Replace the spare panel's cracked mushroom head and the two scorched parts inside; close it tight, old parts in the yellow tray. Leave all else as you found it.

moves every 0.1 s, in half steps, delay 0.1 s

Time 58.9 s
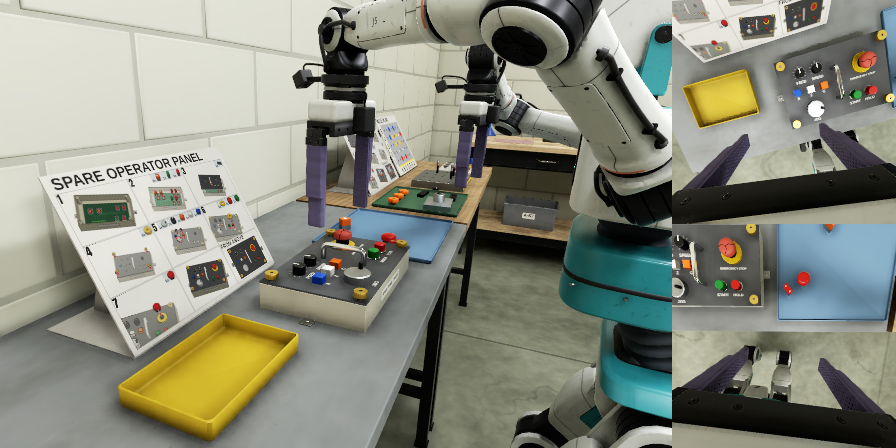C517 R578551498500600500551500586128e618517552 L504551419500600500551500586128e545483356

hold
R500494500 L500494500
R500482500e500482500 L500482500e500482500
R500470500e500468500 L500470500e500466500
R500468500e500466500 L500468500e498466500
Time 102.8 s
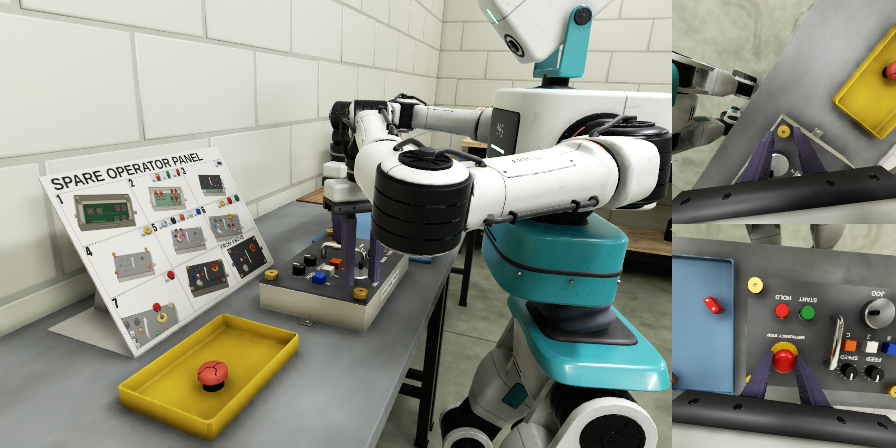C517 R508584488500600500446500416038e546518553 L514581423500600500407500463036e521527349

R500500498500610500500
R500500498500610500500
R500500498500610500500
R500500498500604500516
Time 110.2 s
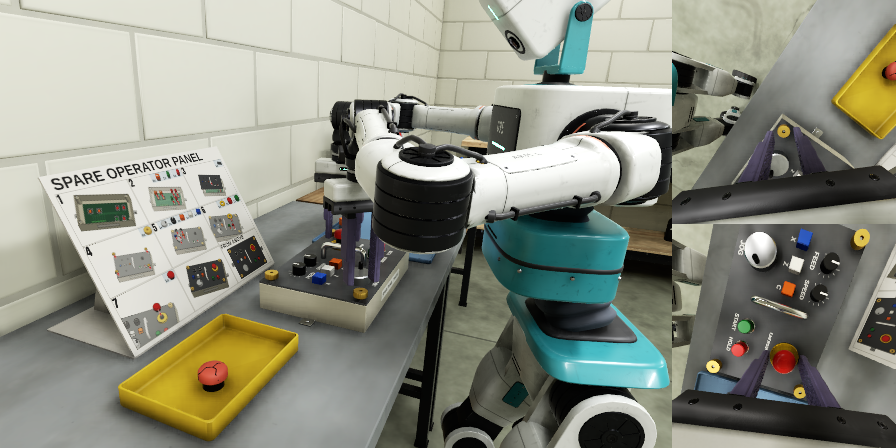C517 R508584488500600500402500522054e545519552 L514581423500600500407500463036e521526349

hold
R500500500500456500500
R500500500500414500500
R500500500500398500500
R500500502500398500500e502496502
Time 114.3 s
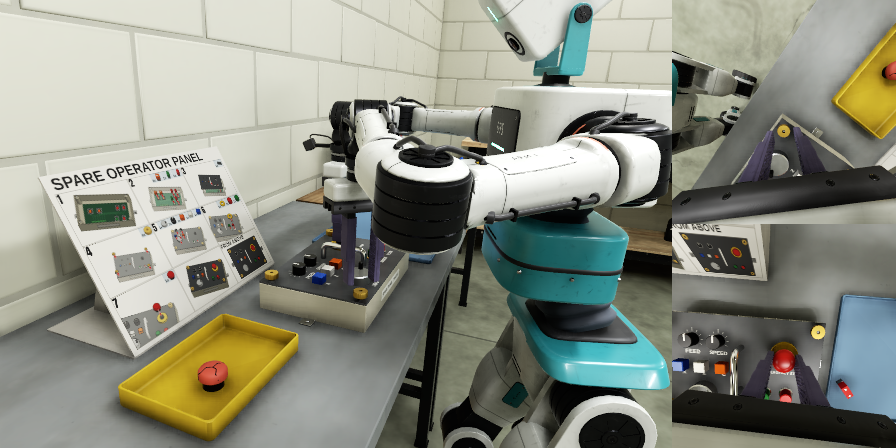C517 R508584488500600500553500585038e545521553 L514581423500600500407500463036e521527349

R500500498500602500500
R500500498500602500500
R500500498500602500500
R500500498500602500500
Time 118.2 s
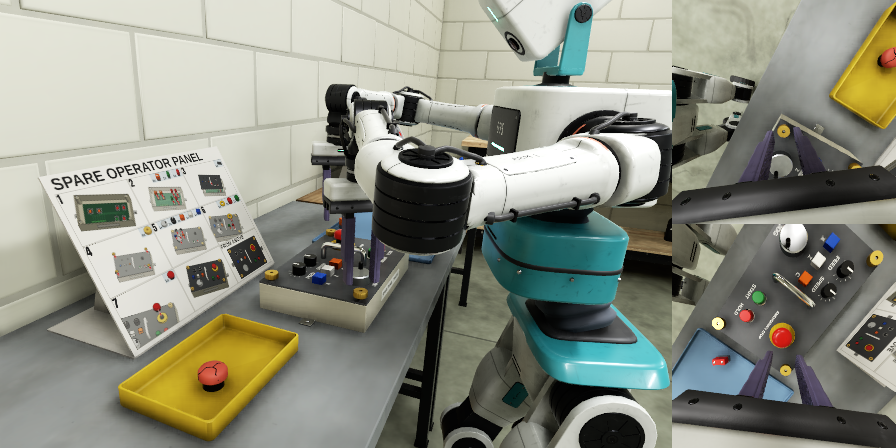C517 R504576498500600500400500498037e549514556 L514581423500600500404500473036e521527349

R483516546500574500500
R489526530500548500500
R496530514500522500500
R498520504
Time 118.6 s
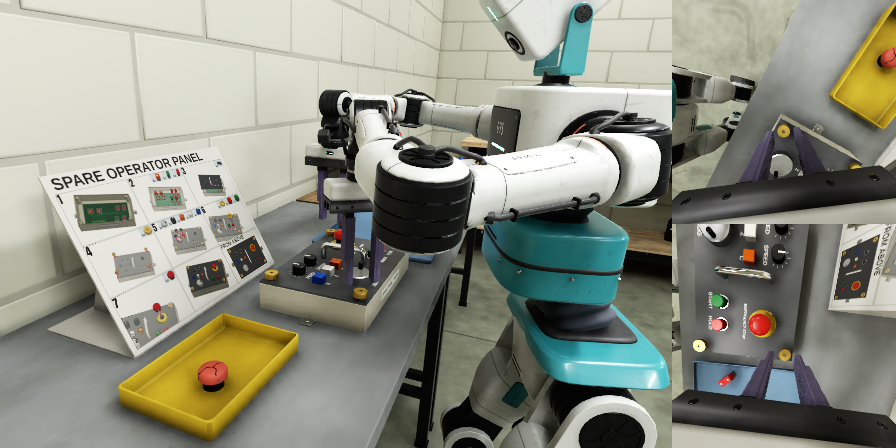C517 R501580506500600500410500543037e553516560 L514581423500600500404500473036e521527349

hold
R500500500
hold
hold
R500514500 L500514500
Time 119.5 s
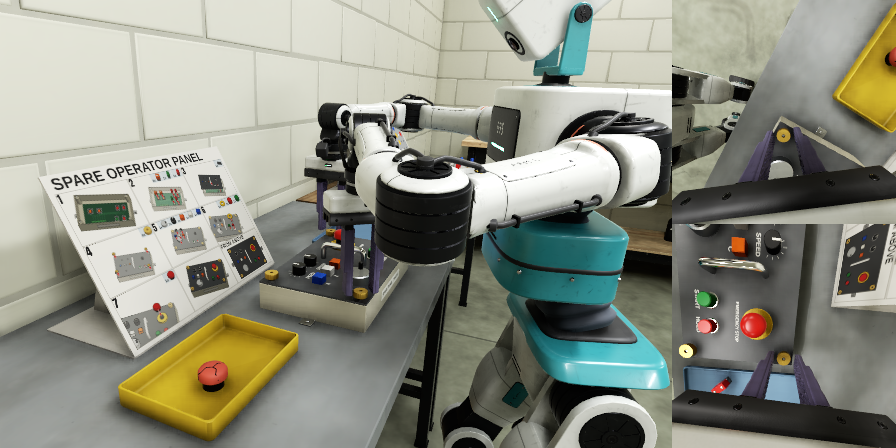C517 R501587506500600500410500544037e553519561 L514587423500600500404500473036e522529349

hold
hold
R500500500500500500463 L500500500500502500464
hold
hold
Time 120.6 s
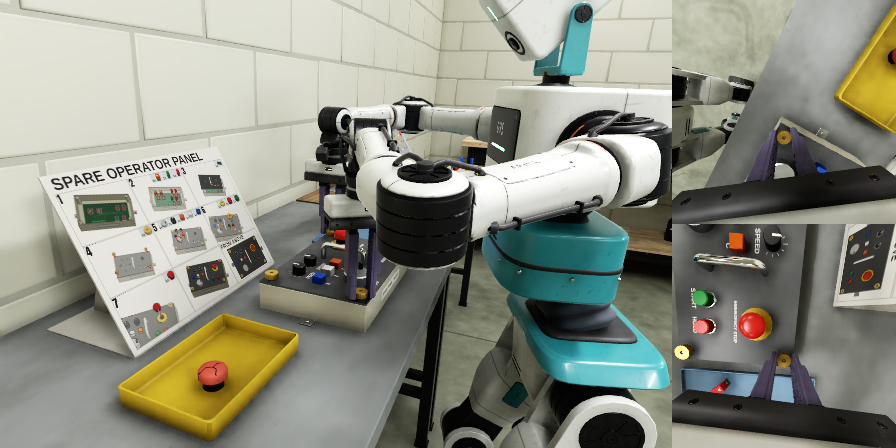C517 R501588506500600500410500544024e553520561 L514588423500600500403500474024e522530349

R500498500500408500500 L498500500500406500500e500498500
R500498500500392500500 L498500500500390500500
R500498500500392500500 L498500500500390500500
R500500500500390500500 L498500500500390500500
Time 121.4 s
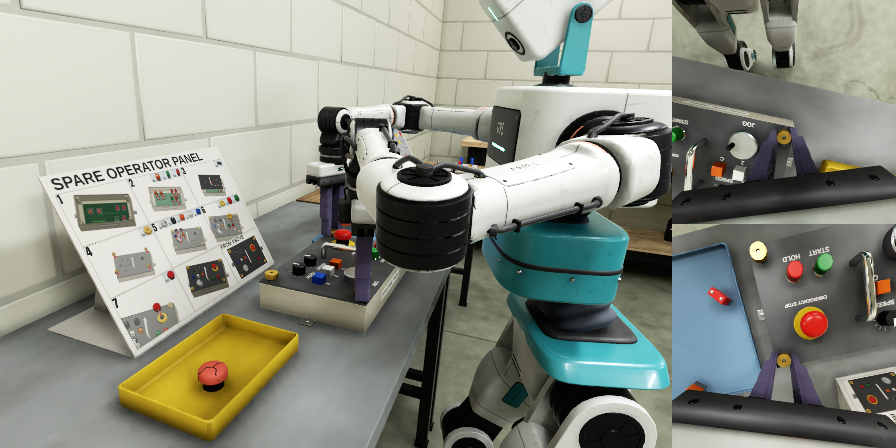C517 R501588506501600500439500421024e553520560 L515588423500600500507500400024e522531349

R500500500500392500500 L496500498498388500500
R500500500500392500500 L498500498498388500500
R500500500500390500500 L498500496498390500500e500500500
R500500500500390500500 L498500496498390500500
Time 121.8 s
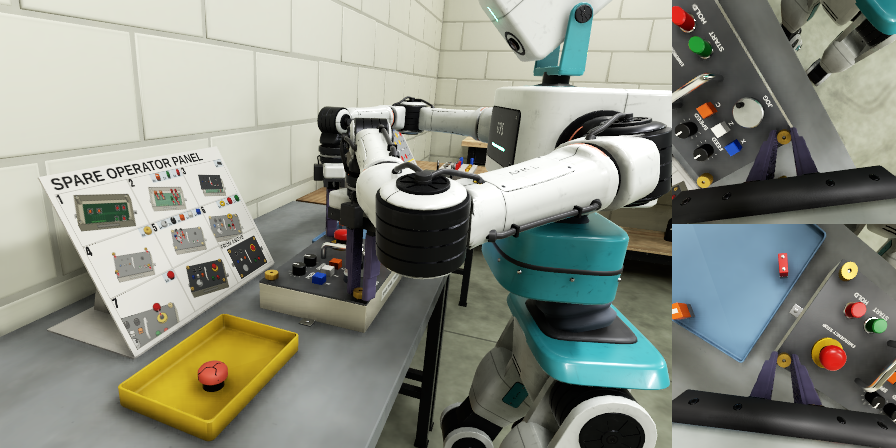C517 R501588506501600500517500401024e553520560 L515588424500600501578500438024e522533349

R500500500500390500500 L498500496498388500500
R500500500500390500500e502496502 L498500496498388500500e500504500
R500500500500390500500 L500500496500390500500
R500500500500390500500 L500500496500390500500
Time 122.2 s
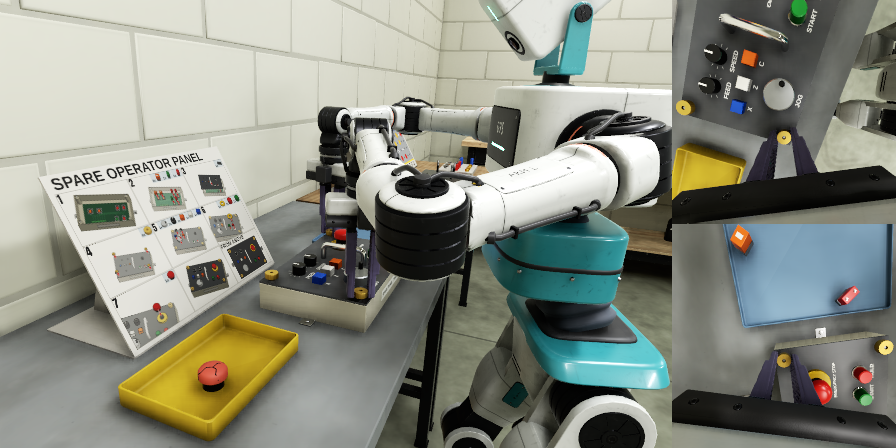C517 R501588506500600500584500446024e553520560 L514588424500600500599500516024e522533350

R500500500500390500500 L500500496500390498500
R500500500500390500500 L502500496500390498500
R500500500500392500500 L502500496500390498500e500502500
R500500500500392500500e500496500 L502500496500390498500e500498498
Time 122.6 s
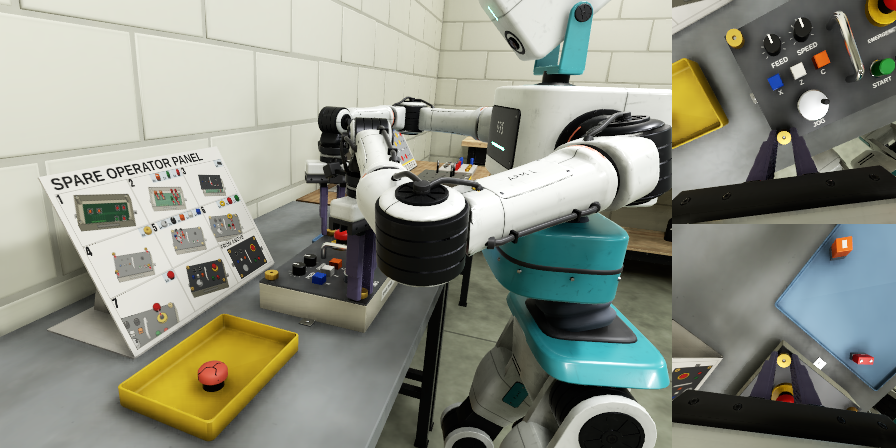C517 R501588506500600500597500526024e553521561 L514588424499600500555500584024e522535350

R498500500500390500500 L502500498500388498500
R498500500500390500500 L502500498500388498500e500488494
R500500500500390500500 L502500498502390498500
R500500500500390500500 L502500498502390500500e502494494
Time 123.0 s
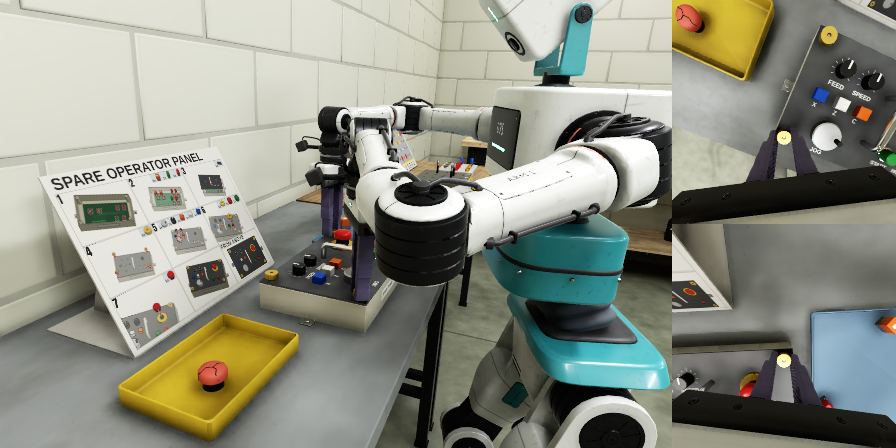C517 R501588506500600500547500588024e553520561 L514588423499600500475500597024e522534350

R500500500500390500500 L502502500500390500500
R500500500500390500500 L502502500500390500500
R498500500500398500515 L502502500500398500514
R498500500500436500512 L502502500500438500512
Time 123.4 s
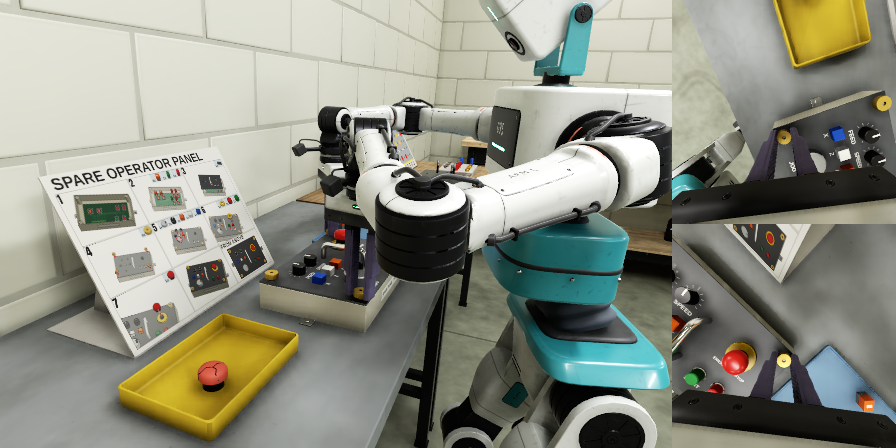C517 R501588506500600500466500594024e553521561 L514588423500600500411500546024e522534350

L500502500500478500500
hold
R502500498500508500500 L500500500500510500500
R502500498500548500500e500494500 L500500500500548500500
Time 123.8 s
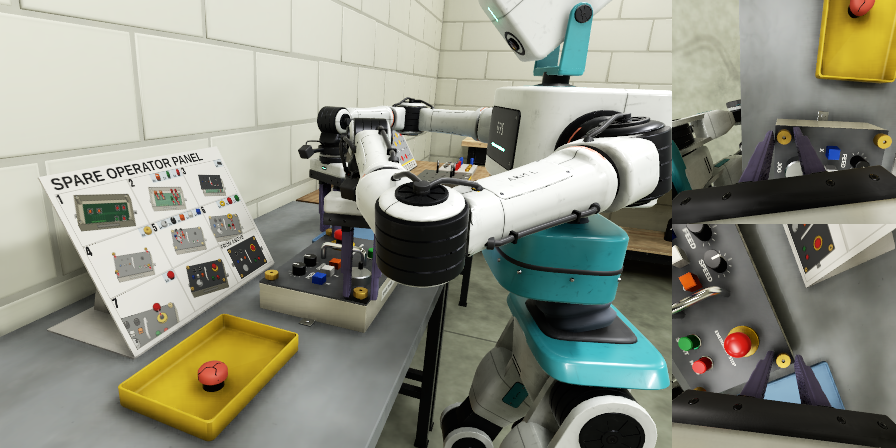C517 R501588506500600500441500581039e553521560 L514588423500600500402500520036e522535350

R500500500500588500500 L500500500500588500500
R500500500500606500500 L500500500500608500500
R500502500500610500500 L500500500500610500500e498488498
R500500500500612500500e500496500 L500500500500610500500
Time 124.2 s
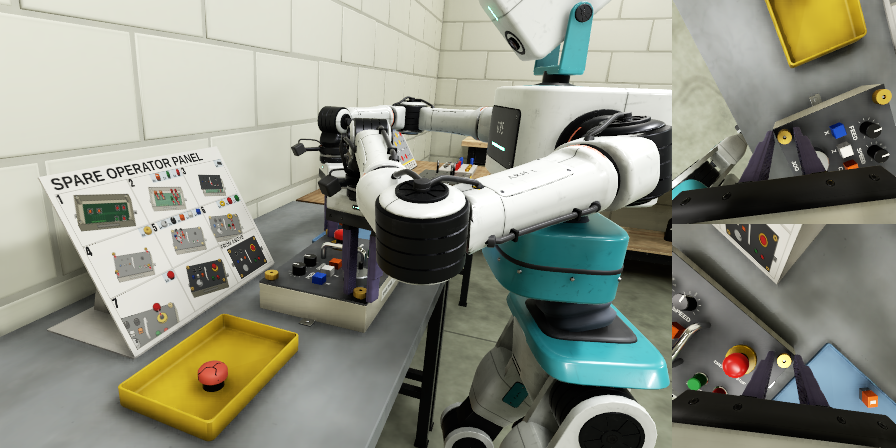C517 R501588506500600500492500600036e553520560 L514588423500600500427500569036e522534350

R500498500500612500500 L500498500500610500500
R500500500500610500500 L500498500500612500500
R500502500500610500500 L500500500500612500500
R500500500500612500500 L500500500500610498500
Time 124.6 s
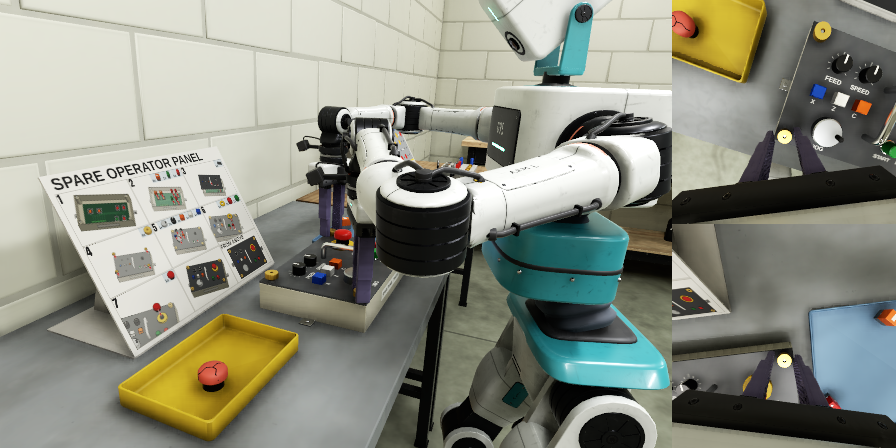C517 R501588506500600500569500572036e553520560 L514588423500600500502500600036e522532349

R500500500500612500500 L500500500500610500500
R500500500498610500500e502496502 L500500500500610500500
R500500500498610500500 L500500500500610500500
R500500502500610500500 L500500502500612500500
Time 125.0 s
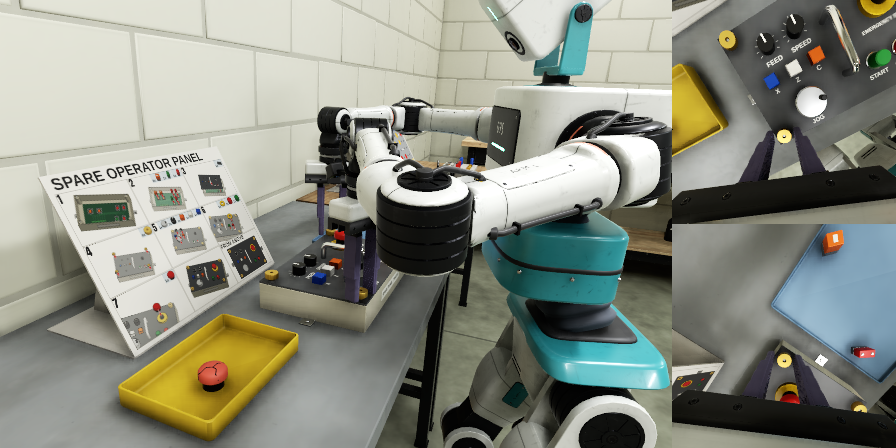C517 R501588506500600500600500497036e553520560 L514588423500600500576500566036e522531349

R500502500500610500500 L500502500500612500500
R500500500500610500500 L500500500500610502500
R500498500500604500464e500494500 L500500500500602502464e498490502
R500498500500564500500 L500500500500564500500
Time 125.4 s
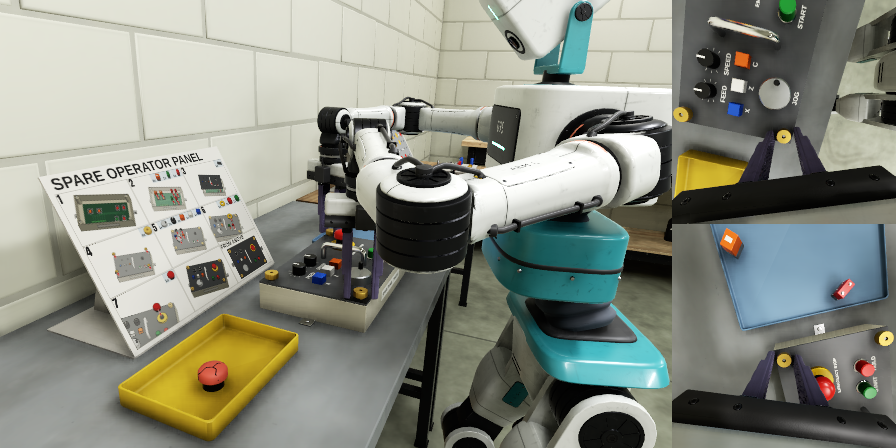C517 R501588506500600500565499424036e553521561 L514588423500600500599500488036e522531349

R500500500500522500500 L498500500500522500500
hold
R500500500500492500500 L500500500500492500500
R500500500500452500500 L500500500500454500500
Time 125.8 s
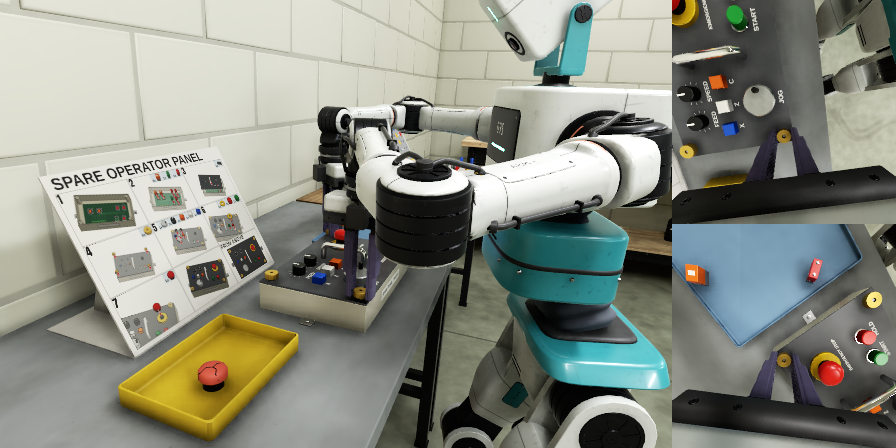C517 R501588506500600500540499409025e553520561 L514588423500600500592500460025e522530349

R500500500500412500500 L500500500500412500500
R500500500500394500500 L500500500500392500500
R500500500500390500500 L500500500500388500500
R500500500500388502500 L500500500500388500500e500500500
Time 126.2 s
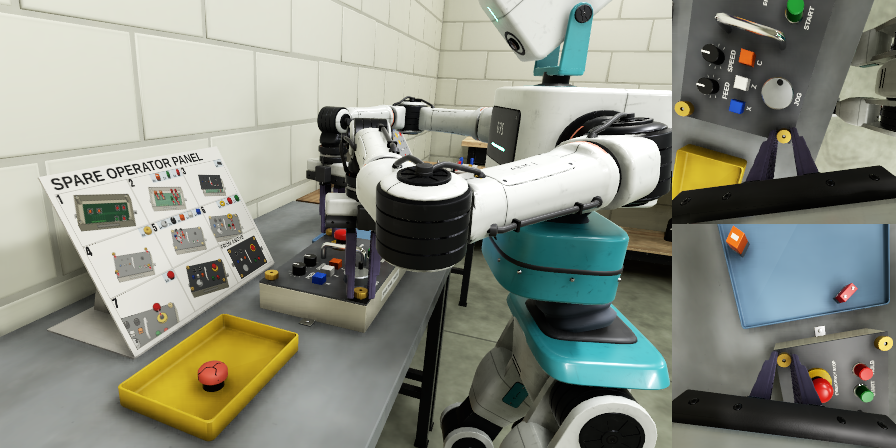C517 R501588506501600500582499443025e553520560 L514588423500600500599500514024e522531349

R500500500500388502500 L500500500500390500500
R500500500500390500500 L498500500500390500500
R500500500500390500500e498496500 L498500500500390500500
R498500500500388500500 L498500500500388500500
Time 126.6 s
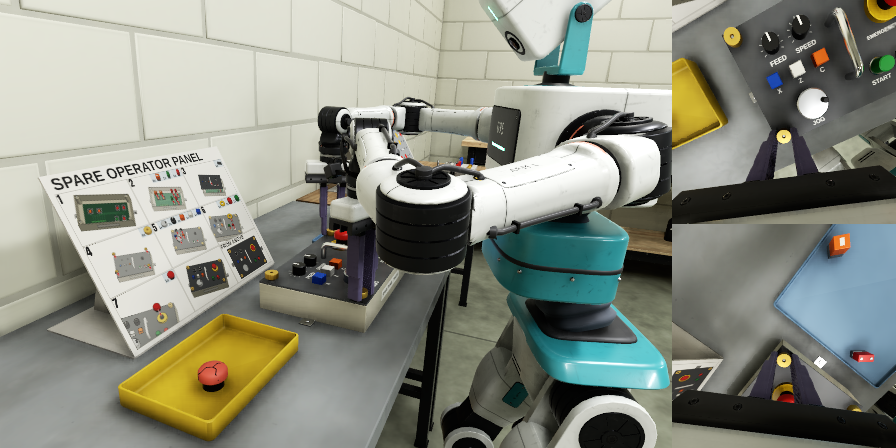C517 R501588506500600500597500523025e553521561 L515588423500600500556500583024e522532349

R498500500500388502500 L498500500500388500500
R498500500500390502500 L498500498500390500500
R498500500500390502500 L498500498500390500500e500500498
R498500500500390502500e500496500 L498500498500388500500e500496496
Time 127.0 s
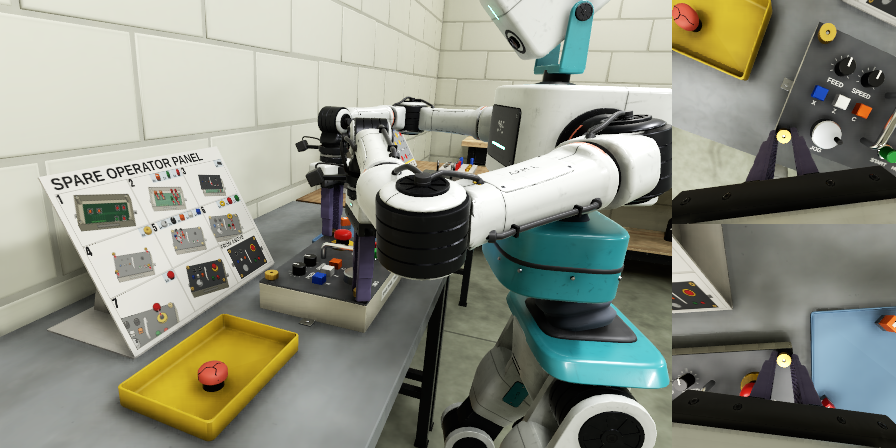C517 R501588506501600500548500588025e553521560 L515588423500600500476500597024e522533350

R498500500500388500500 L498500498500388500500
R498502500500388500500 L498500498500388500500
R498502500500398502514 L498500496500396500514
R498502500500436502511 L498500496500436500511
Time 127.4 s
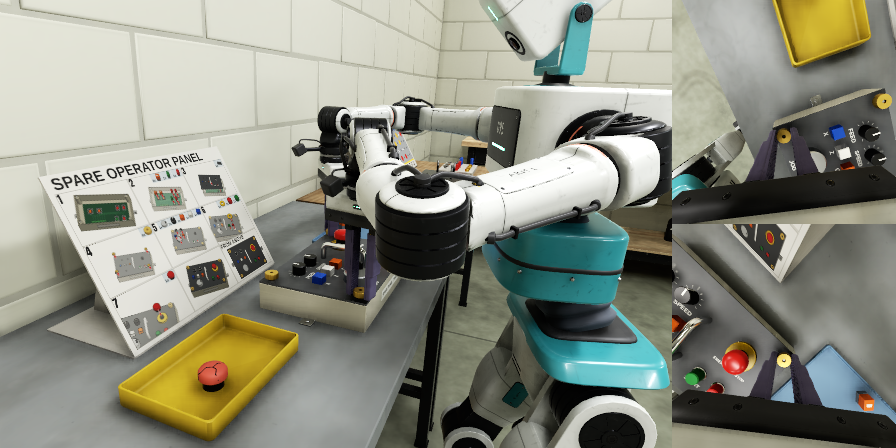C517 R501588506501600500466500594025e553520560 L514588424500600500412500547024e522534350

hold
R498502500500498500500
hold
L500500500
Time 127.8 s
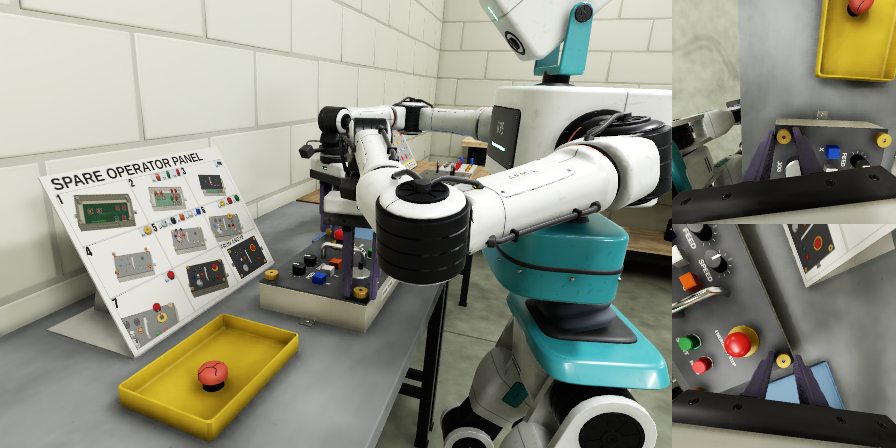C517 R501588506500600500441500581036e553521561 L514588423500600500402500520039e522534350

hold
L500500502500500500500
L500500500
hold
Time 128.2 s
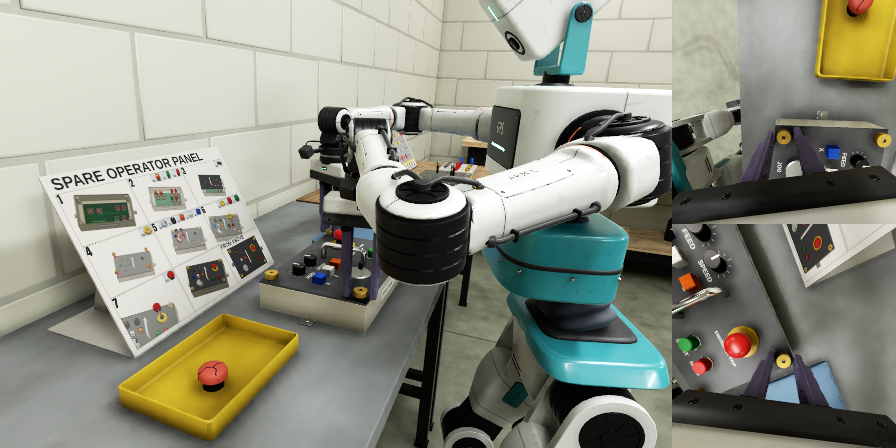C517 R501588506500600500442500581036e553521561 L514588423500600500402500520035e522534350

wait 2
R500500500500546500500 L500500500500546500500
R500500500500592500500 L500500500500592500500
R500500498500610500500e500496500 L500500500500610500500
R500498498500610500500 L500500500500612500500
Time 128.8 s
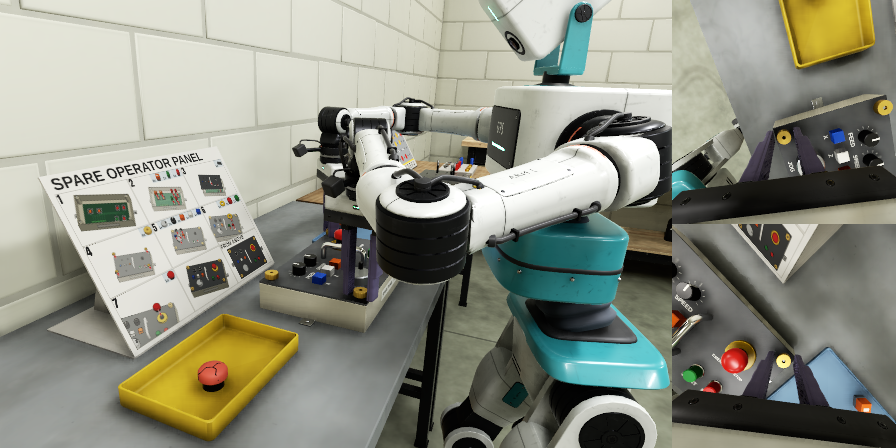C517 R501588506500600500482500598036e553521561 L514588423500600500420500560035e522534350

R500498500500610500500 L500500500500610500500
R500502500500612500500 L502500500500610500500
R500502500500612500500e502496502 L500500500500610500500e498488500
R500500500498610500500 L500500500500612500500
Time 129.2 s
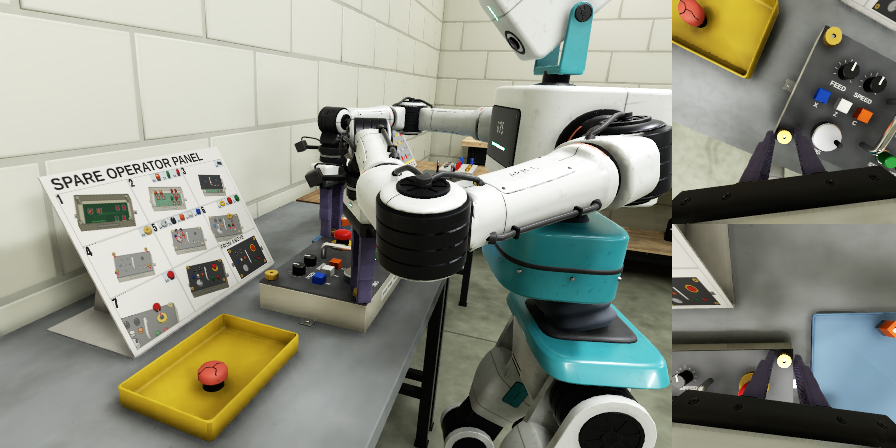C517 R501588506500600500561500579036e553521560 L514588423500600500492500600035e522533349

R500498500498610500500 L500500500500612500500
R500498500500610500500 L500500500500610500500
R500500500500610500500 L500500500500610500500
R500502500500612500500 L500500500500610500500
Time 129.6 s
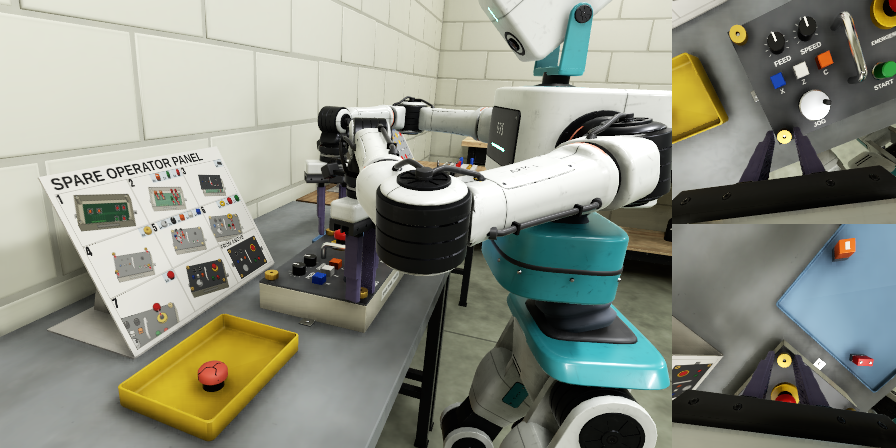C517 R501588506500600500600500508036e553520560 L514588423500600500568500573035e522532349

R500502500500612500500e500494500 L500500500500610500500e498488502
R500500500500610500500 L500500500500612502500
R500498500500610500500 L500500500500612502500
R500498500500610500500 L500500500500610500500
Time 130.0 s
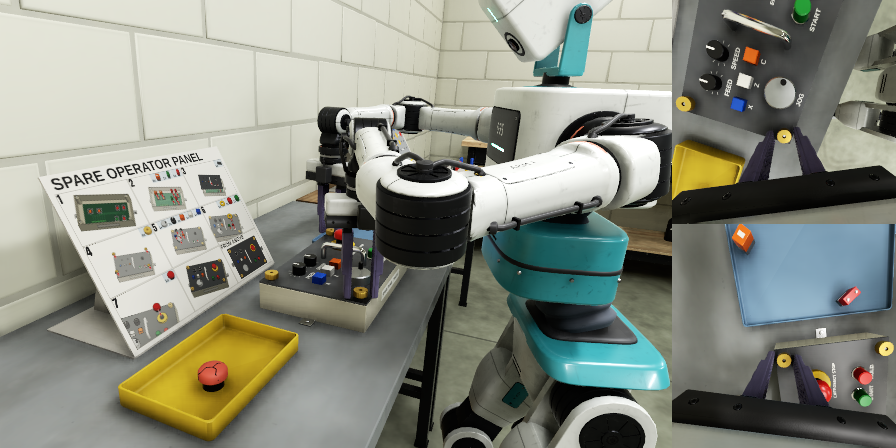C517 R501588506500600500572500431036e553520560 L514588423500600500600500498035e522530349

R500500502500610500500 L500500500500610500500
R500500500500610500500 L500500500500610500500
R500500500500612500500 L500500500500610500500
R500500500500612500500e500494500 L500500500500610500500e500494498
